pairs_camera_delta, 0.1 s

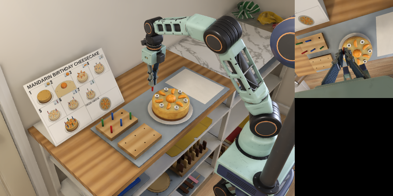R 25 -78 1372, -2 76 65, 68 -47 57, 8. Base. Camera 1016, 1 -76 -65

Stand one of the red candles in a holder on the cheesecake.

position x=+42 y=-10 z=+11 rotation rx=+0.0 ry=+0.3 rz=-0.2 grip=-7 | base forward=+0 left=+0 turn_left=+0.0
